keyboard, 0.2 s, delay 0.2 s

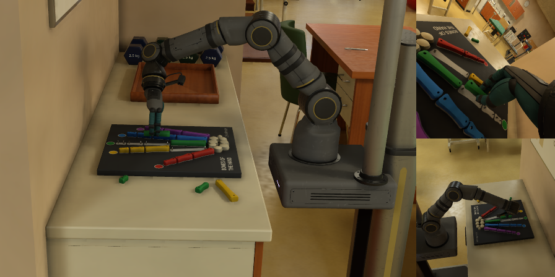R -119 603 1639, 1 100 -6, -1 -6 -100, 10, tips 12 26 104, 17 48 106, 3 50 105. Base. Camera 658, 1 35 94, 100 -4 0

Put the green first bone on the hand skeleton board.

> f5 x10
